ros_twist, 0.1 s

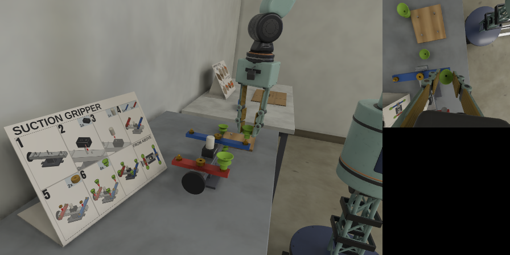R 305 -548 163, 0 0 -100, 30 95 0, 43. Base. Camera 1178 -485 500, -88 -28 -38, -33 94 6

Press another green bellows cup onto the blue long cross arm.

twist: {linear: {x: 0.015, y: 0.003, z: -0.014}, angular: {x: 0.00, y: 0.00, z: 0.00}}
gripper: {position: 0.042}
cmd_vel: {linear: {x: 0.000, y: 0.000}, angular: {z: 0.00}}
